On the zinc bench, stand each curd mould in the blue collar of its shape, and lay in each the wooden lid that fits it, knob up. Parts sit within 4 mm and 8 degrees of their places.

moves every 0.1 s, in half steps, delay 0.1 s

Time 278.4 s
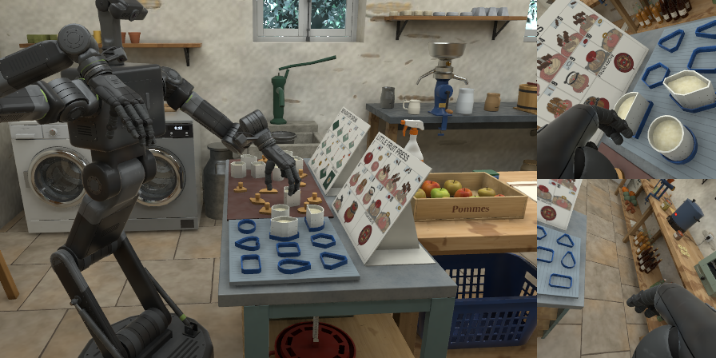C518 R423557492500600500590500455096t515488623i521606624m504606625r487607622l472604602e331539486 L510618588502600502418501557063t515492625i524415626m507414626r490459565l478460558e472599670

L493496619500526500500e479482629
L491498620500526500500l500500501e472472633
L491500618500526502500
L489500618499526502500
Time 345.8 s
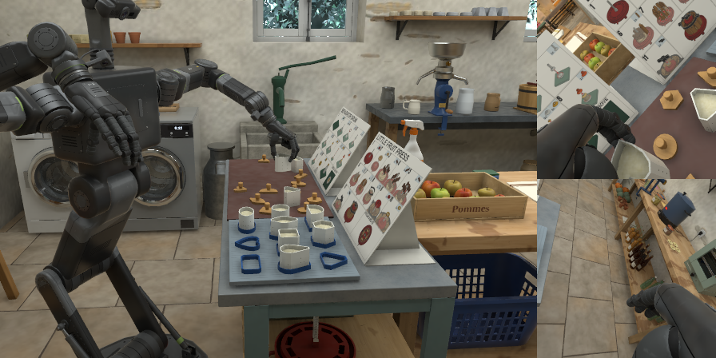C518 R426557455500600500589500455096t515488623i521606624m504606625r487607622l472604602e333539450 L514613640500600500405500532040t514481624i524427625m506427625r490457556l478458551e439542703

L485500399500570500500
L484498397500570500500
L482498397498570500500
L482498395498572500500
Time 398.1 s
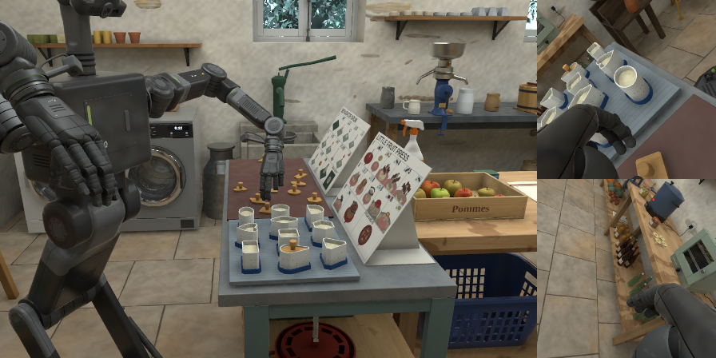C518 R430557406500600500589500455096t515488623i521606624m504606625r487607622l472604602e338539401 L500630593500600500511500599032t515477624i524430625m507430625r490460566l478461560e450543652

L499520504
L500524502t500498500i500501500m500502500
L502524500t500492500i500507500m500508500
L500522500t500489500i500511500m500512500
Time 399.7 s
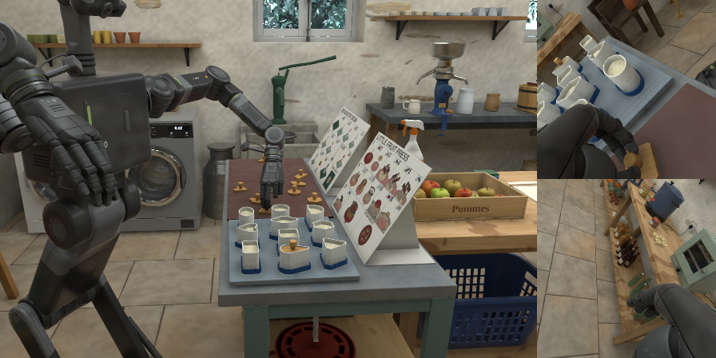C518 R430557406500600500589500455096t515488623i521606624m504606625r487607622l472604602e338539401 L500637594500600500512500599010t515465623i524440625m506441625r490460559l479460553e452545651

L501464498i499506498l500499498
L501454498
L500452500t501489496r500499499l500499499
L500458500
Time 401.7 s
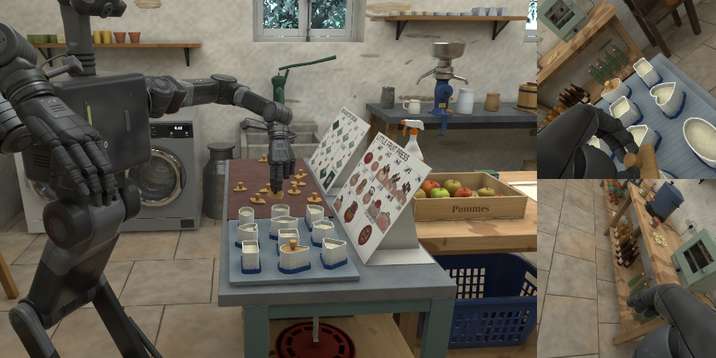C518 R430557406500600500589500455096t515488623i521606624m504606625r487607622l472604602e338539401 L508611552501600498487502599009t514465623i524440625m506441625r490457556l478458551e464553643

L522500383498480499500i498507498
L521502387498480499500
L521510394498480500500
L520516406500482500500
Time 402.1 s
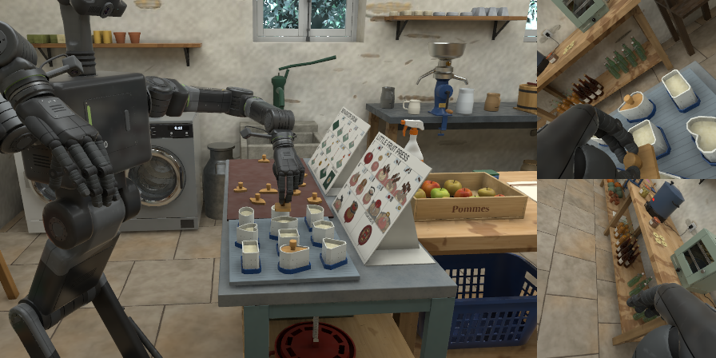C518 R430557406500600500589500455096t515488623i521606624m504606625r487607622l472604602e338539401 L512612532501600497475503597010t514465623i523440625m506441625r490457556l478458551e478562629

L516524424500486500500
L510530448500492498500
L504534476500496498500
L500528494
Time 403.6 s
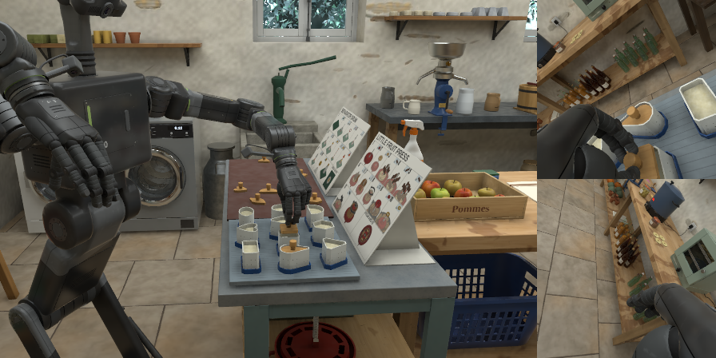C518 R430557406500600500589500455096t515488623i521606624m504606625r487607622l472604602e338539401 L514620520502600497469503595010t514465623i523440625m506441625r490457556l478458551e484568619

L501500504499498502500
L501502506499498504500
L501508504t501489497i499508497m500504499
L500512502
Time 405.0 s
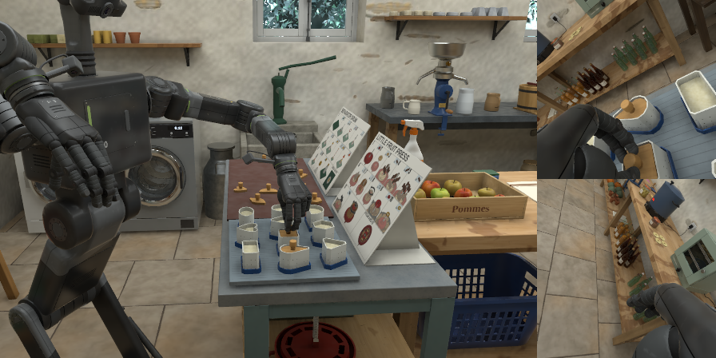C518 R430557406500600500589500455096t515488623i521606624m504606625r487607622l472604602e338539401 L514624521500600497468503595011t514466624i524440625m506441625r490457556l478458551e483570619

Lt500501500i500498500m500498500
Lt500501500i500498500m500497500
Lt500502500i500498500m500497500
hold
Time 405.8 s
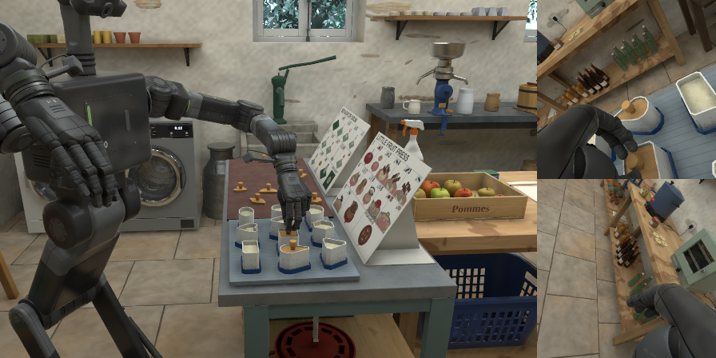C518 R430557406500600500589500455096t515488623i521606624m504606625r487607622l472604602e338539401 L514622521500600497468503595022t514472624i524435625m506434625r490459560l478460554e483569619

L512456548i500499500r500500504l500500502
L522466579t500505500i500495500m500496500r500500502l500500502
L527478598500498502500m500496500r500500502
L531488608
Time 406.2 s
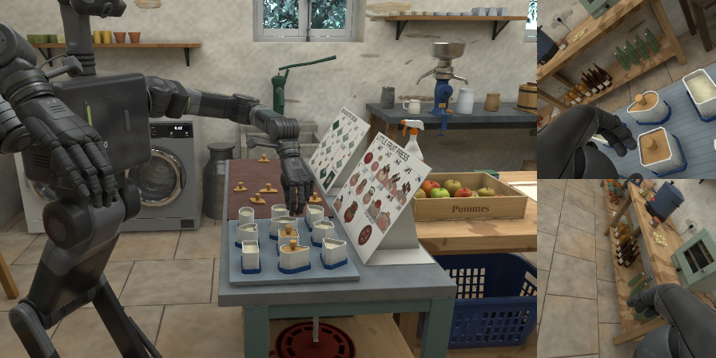C518 R430557406500600500589500455096t515488623i521606624m504606625r487607622l472604602e338539401 L519615537500600497467503594032t514476624i524430625m507430625r490459565l478461558e478563629

L532496610502498500500r500500501l501500501
L532498610
L531500608r500501501
L531498608l500500501
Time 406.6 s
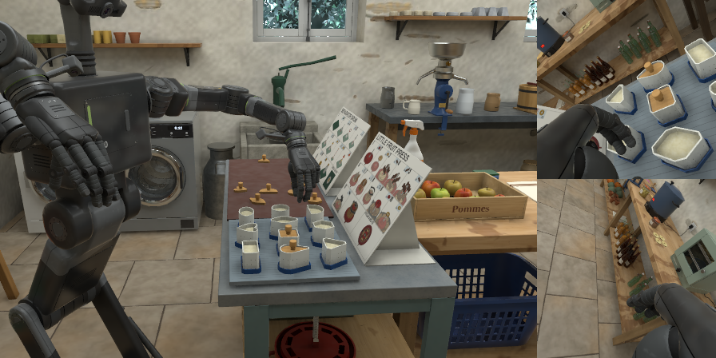C518 R430557406500600500589500455096t515488623i521606624m504606625r487607622l472604602e338539401 L525614559500600497467503594033t514477624i524429625m507429625r490460566l479461559e469557639

L529500608502498501500
L529500608
L531500608
L531498608502500500500
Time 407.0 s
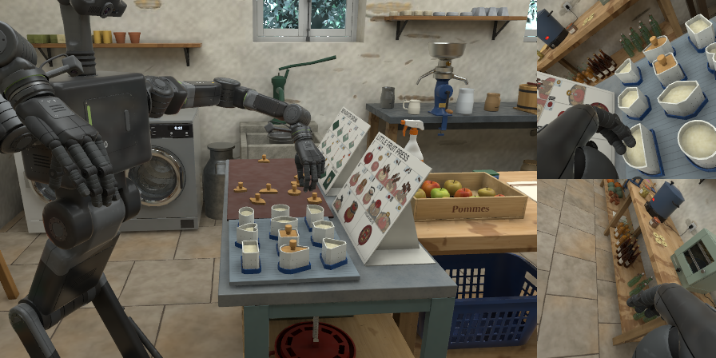C518 R430557406500600500589500455096t515488623i521606624m504606625r487607622l472604602e338539401 L531614579500600498466502594033t514477624i524429625m507429625r490460566l478461560e462552645

L531500608
L531502606504498499500
L531508606
L529518600
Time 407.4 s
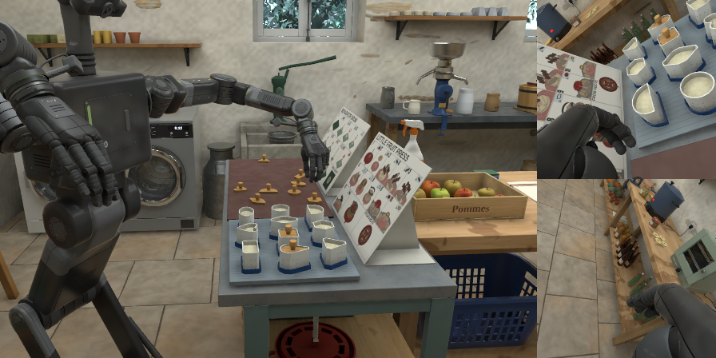C518 R430557406500600500589500455096t515488623i521606624m504606625r487607622l472604602e338539401 L538616604500600500465500594033t514477624i524429625m507429625r490460566l478461560e460550646

L527530590
L520542569
L513550544
L508550523
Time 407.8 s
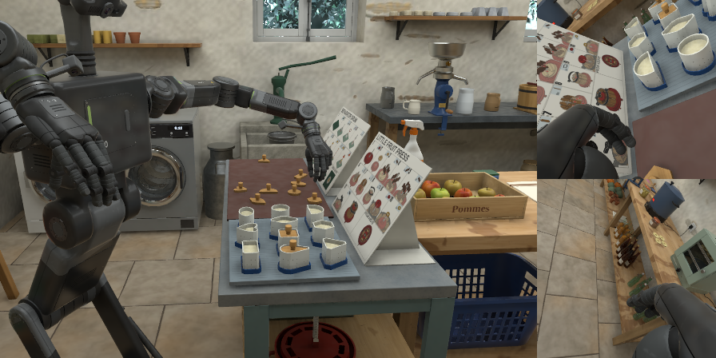C518 R430557406500600500589500455096t515488623i521606624m504606625r487607622l472604602e338539401 L541623616500600499465501594033t514477624i524429625m507429625r490460566l478461560e462554644

L502542508e510508491
L500526500
L501510498
hold
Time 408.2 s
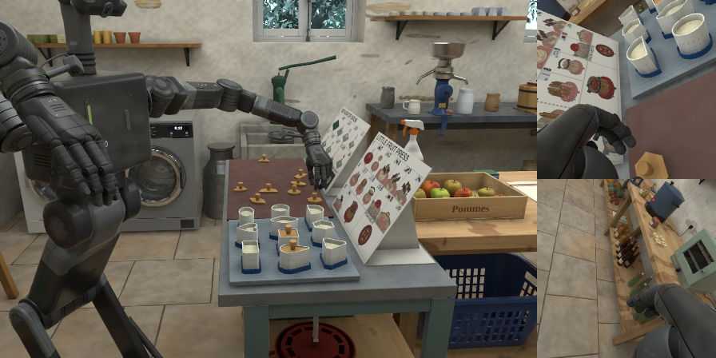C518 R430557406500600500589500455096t515488623i521606624m504606625r487607622l472604602e338539401 L542630617500600500465500594033t514477624i524429625m507429625r490460566l478461560e464556643

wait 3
L500498498
L499498496
hold
L499496496
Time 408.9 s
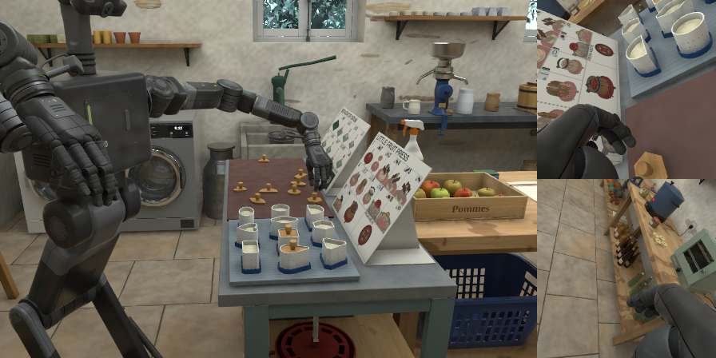C518 R430557406500600500589500455096t515488623i521606624m504606625r487607622l472604602e338539401 L542630617500600500465500594033t514477624i524429625m507429625r490460566l478461560e464556643

hold
hold
hold
L500506502
L501512504
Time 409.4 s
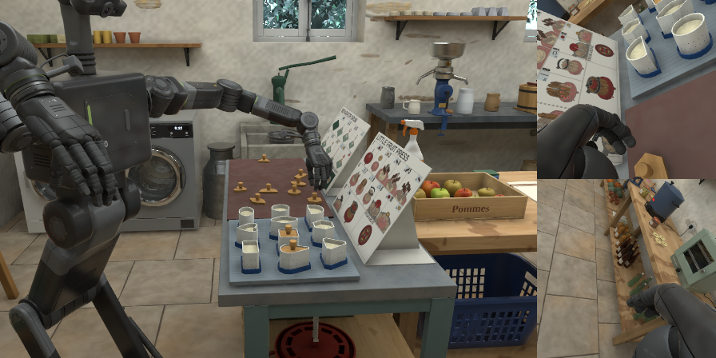C518 R430557406500600500589500455096t515488623i521606624m504606625r487607622l472604602e338539401 L542630617500600500465500594033t514477624i524429625m507429625r490460566l478461560e464556643

L499520502
L499524502t501498500i500502500m500503500
L498526500t501493500i500508500m500508500
L500522498t500489500i500511500m500512500
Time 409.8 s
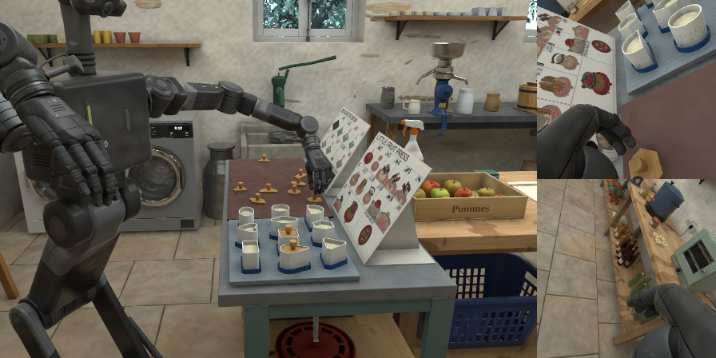C518 R430557406500600500589500455096t515488623i521606624m504606625r487607622l472604602e338539401 L541635618500600500465500594028t515475624i524432625m507433625r490460566l478461560e465558642

L500516498t500490500i500512500m500511500
L500510500t500492500i500505500m500505500
L500504500t500502500
Lt501497499i499502499m500503499r500500499l500500499
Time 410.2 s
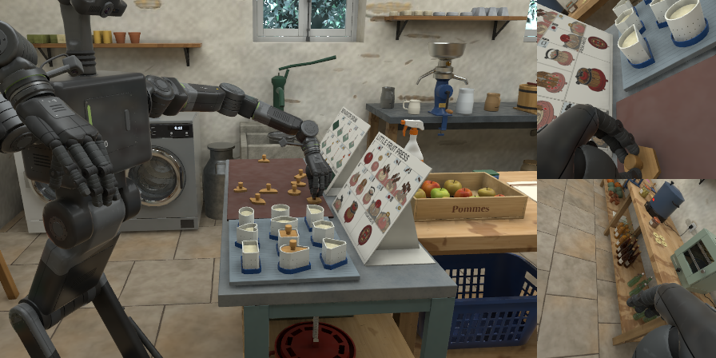C518 R430557406500600500589500455096t515488623i521606624m504606625r487607622l472604602e338539401 L541637618500600500465500594012t515468625i524440626m507441626r490460566l478461560e466559641

Lt501491497i499505498m499505497r500500497l500500497
Lt501486496i498506498m499506497l501500497
Lt501487496r500500497
Lt501487496i499507498m500506498r500500497l501499498
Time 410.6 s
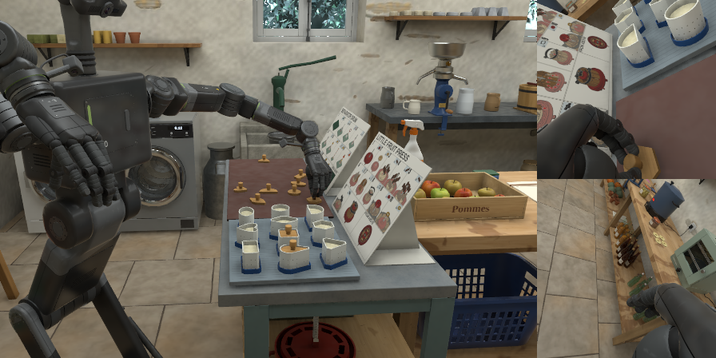C518 R430557406500600500589500455096t515488623i521606624m504606625r487607622l472604602e338539401 L541638618500600500465500594010t515467624i523441625m506443625r490460563l479461557e466559641

Ll501499498
Lr500500497l500500498
L500490498r500500497l500500498
L500478498
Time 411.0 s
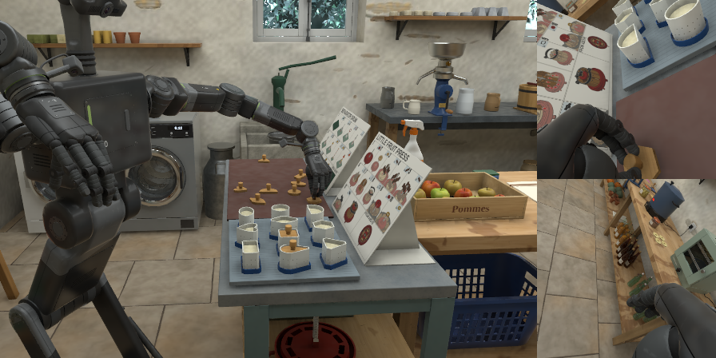C518 R431557406500600500589500455096t515488623i521606624m504606625r487607622l472604602e338539401 L541637618500600500465500594009t515467624i524442625m506443625r490460559l479460554e466559641

L500462498r500499497l500499498
L500452500
L500452498
L500458498r500499499l500499499
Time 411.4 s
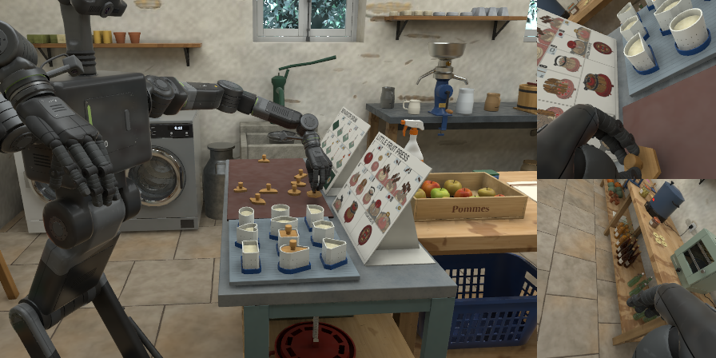C518 R430557406500600500589500455096t515488623i521606624m504606625r487607622l472604602e338539401 L542629618501600500465500594009t515467624i524442625m506443625r490460557l478459552e464555643

L500474498
hold
Lr500498499l500500499
hold
hold
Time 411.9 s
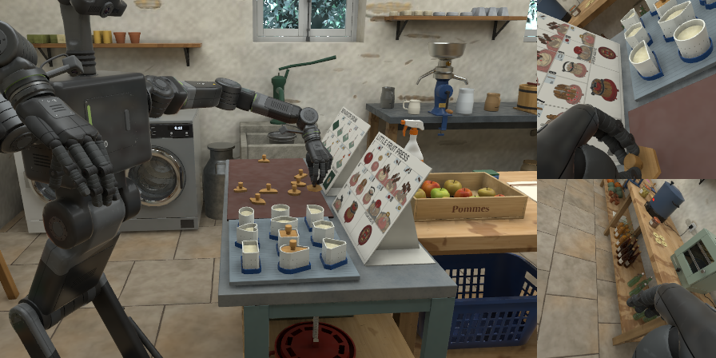C518 R430557406500600500589500455096t515488623i521606624m504606625r487607622l472604602e338539401 L541626618500600500465500594009t515467624i524442625m506443625r490457556l478458551e463554644

L500484484
L500468467
L499450447
L497444431500502500500
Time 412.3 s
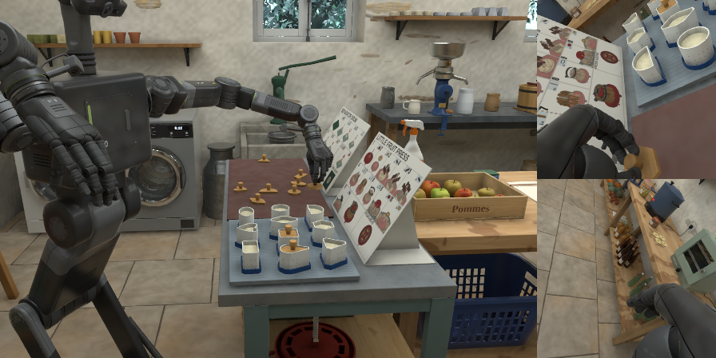C518 R430557406500600500589500455096t515488623i521606624m504606625r487607622l472604602e338539401 L541621612500600500465500594009t515467624i524442625m506443625r490457556l478458551e463553644

L496444412
L497452400500504500500
L497470391
L496484387498502499500
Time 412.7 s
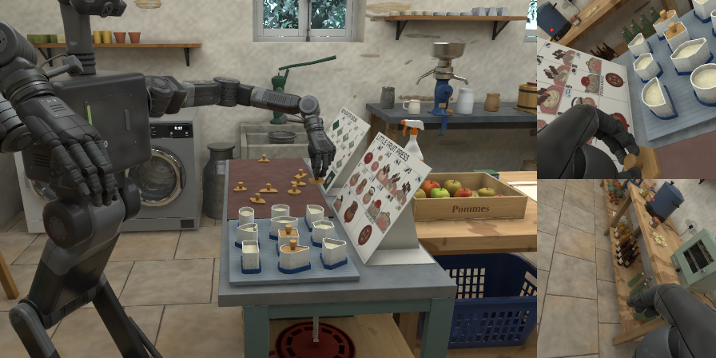C518 R430557406500600500589500455096t515488623i521606624m504606625r487607622l472604602e338539401 L541611593500600500467500594009t515467624i524442625m506443625r490457556l478458551e465553643

L496494387498502499500
L496496386498504499500e539514467
L496498386
L496498386498504500500
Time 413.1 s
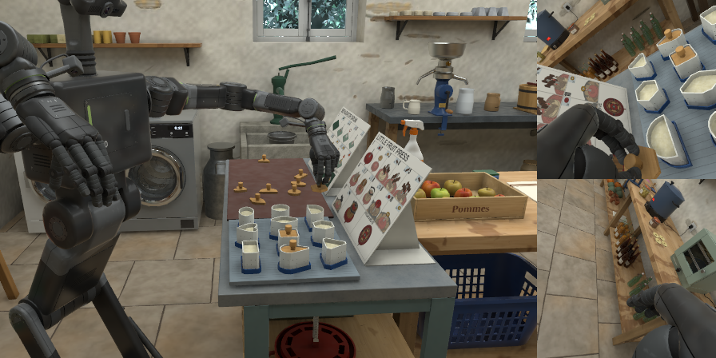C518 R430557406500600500589500455096t515488623i521606624m504606625r487607622l472604602e338539401 L540611567501600499469501595009t515467624i524442625m506443625r490457556l478458551e471556637

L496502386
L496502387498502499500
L497506391500502498500
L496510404
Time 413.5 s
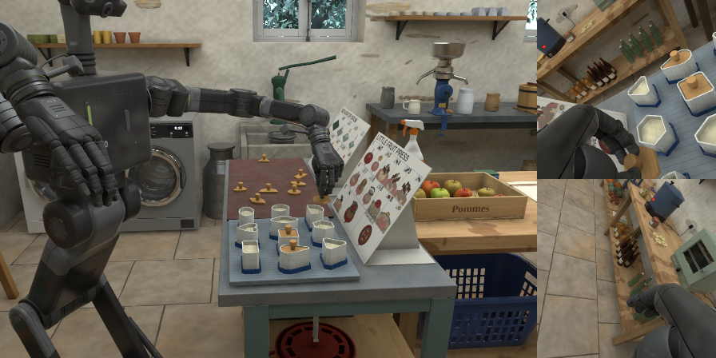C518 R431557406500600500589500455096t515488623i521606624m504606625r487607622l472604602e338539401 L540612547501600498471502596009t515467624i524442625m506443625r490457556l478458551e480561626

L496518420500502500500
L497526439
L497530466
L499528486
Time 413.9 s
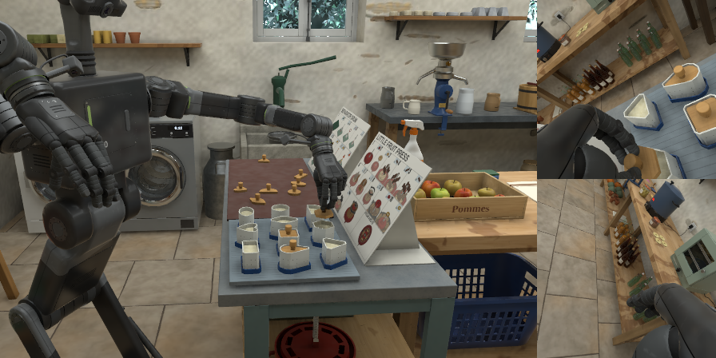C518 R431557406500600500589500455096t515488623i521606624m504606625r487607622l472604602e338539401 L539617533501600499471502596009t515466624i524442625m506443625r490457556l478458551e485565618

L500518498
hold
hold
L499498502
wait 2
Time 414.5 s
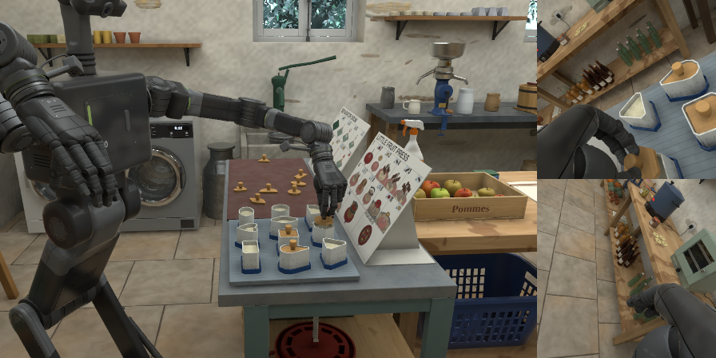C518 R431557406500600500589500455096t515488623i521606624m504606625r487607622l472604602e338539401 L539619533501600498471502596009t515467624i524442625m506443625r490457556l478458551e485566617

hold
L499498502
hold
L499498502
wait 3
L501498504500502500500
L500498506498502500500
L500500506
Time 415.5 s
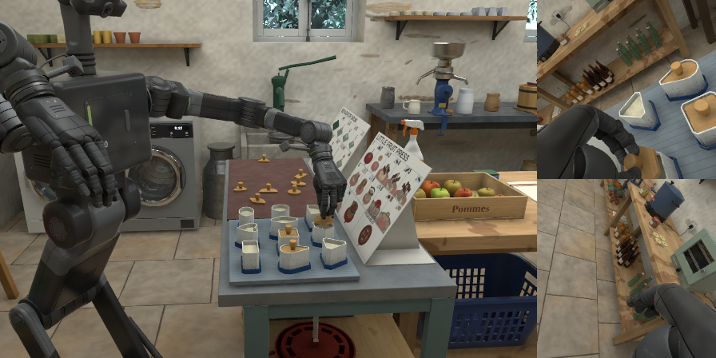C518 R431557406500600500589500455096t515488623i521606624m504606625r487607622l472604602e338539401 L539619534501600498472502596009t515466624i524442625m506443625r490457556l478458551e485566618

L499504504499500502500
L499510502t500488496i498508497m500505498
L498514500
L500516500e500498500
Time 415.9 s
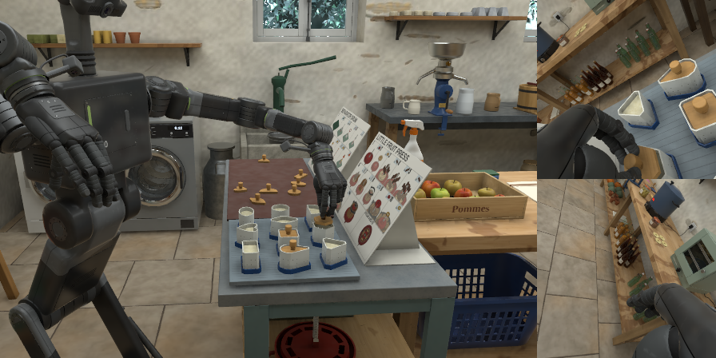C518 R431557406500600500589500455096t515488623i521606624m504606625r487607622l472604602e338539401 L539621534500600497472503596009t515466624i524442625m506443625r490457556l478458551e485567618

L500514500
L500512502
L498510500
hold
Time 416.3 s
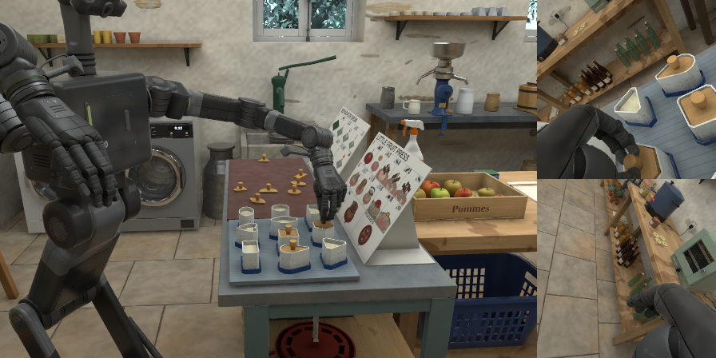C518 R431557406500600500589500455096t515488623i521606624m504606625r487607622l472604602e338539401 L539624534500600497472502596009t514466624i524442625m506443625r490457556l478458551e485567617

hold
hold
L499500502t501494498i499504499m500503499
Lt499500500i500501500m500501500
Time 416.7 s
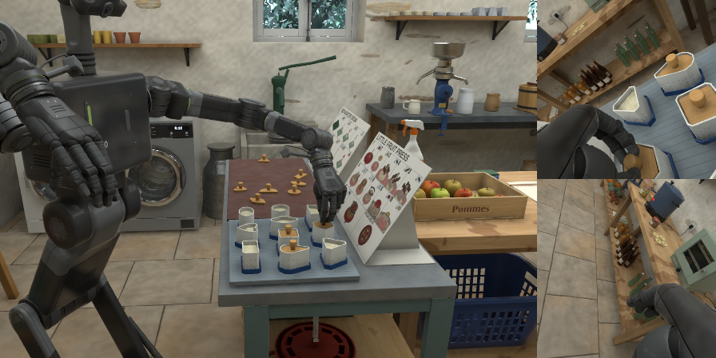C518 R431557406500600500589500455096t515488623i521606624m504606625r487607622l472604602e338539401 L539624534500600497472502596009t514467624i524442625m506443625r490457556l478458551e485567617

Lt500501500i500499500m500499500
Lt500501500i500498500m500498500
Lt500502500i500498500m500497500
Lt500502500i500497500m500497500
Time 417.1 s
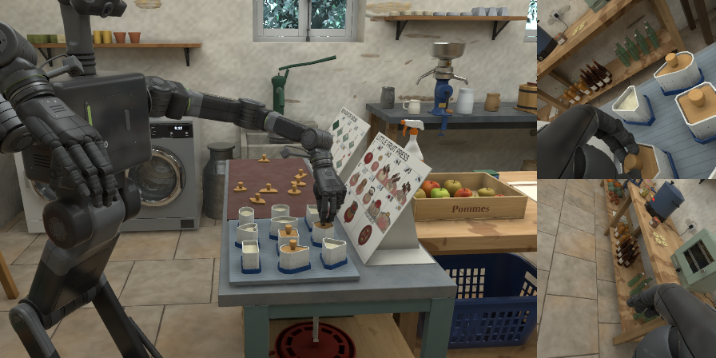C518 R431557406500600500589500455096t515488623i521606624m504606625r487607622l472604602e338539401 L539625534500600497472502596014t514469624i524440625m506440626r490457556l478458551e485567617

Lt500502500
Lt500501500i500497500m500496500r500501504l501501503
Lt501500500i499498500l500501503
Lr500502507l501502506
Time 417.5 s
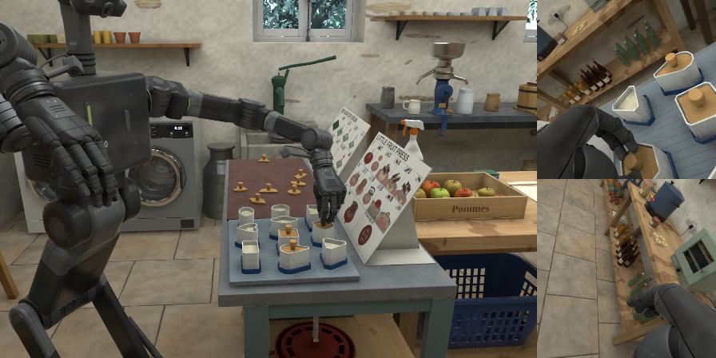C518 R431557406500600500589500455096t515488623i521606624m504606625r487607622l472604602e338539401 L539624534500600497472502596019t514471624i524436625m506436625r490458559l478459553e485567617

L500486500t501502500i500497500m500497500l500501504
L500466500t500503500i500497500r499499503l500500503
L497454519r500500502l500500502
L490454552r500500502
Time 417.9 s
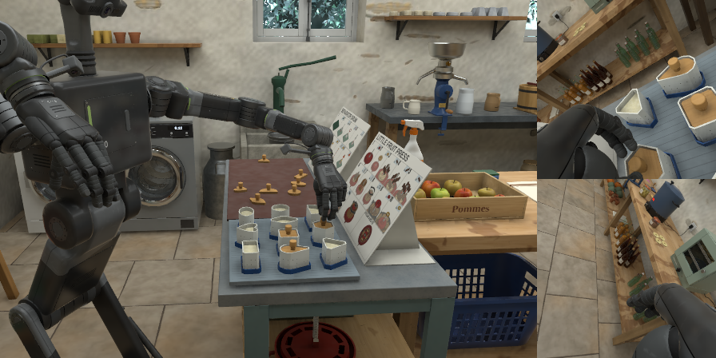C518 R431557406500600500589500455096t515488623i521606624m504606625r487607622l472604602e338539401 L539619535500600497472502596024t515473624i524433625m506434626r490458564l478460557e485565619

L487466586t500504500i500496500m500496500r500501502
L485480605500498500500l501500501
L484490615
L484496615502500500500
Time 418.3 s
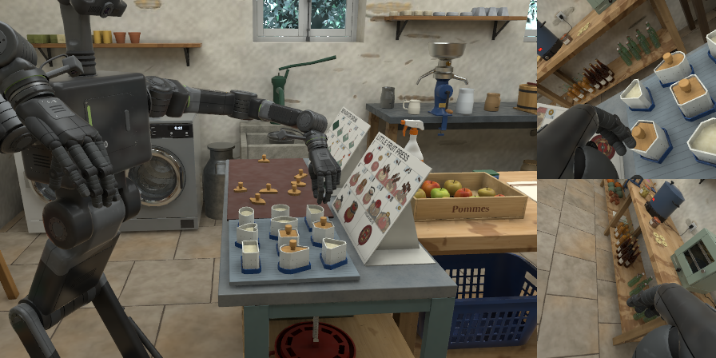C518 R430557406500600500589500455096t515488623i521606624m504606625r487607622l472604602e338539401 L536615555500600497471503596032t515476624i524430625m506430626r490459566l479460559e476560632

L484496615502500500500
L483498614
L485498613
L486500615502498501500
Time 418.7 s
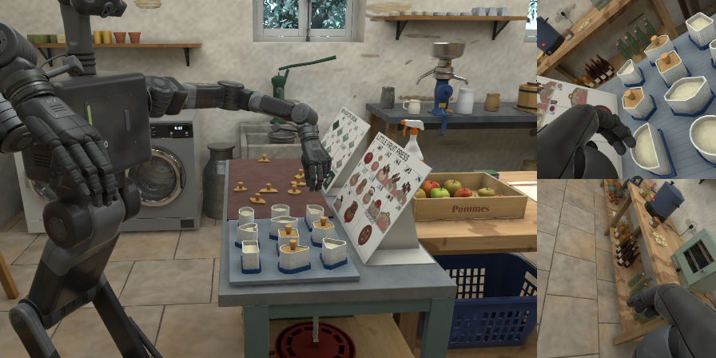C518 R430557406500600500589500455096t515488623i521606624m504606625r487607622l472604602e338539401 L533614578501600498471502596032t515477624i524429625m506430626r490459566l479460559e464553643

L484500615
L483500614
L483500614
L485500613
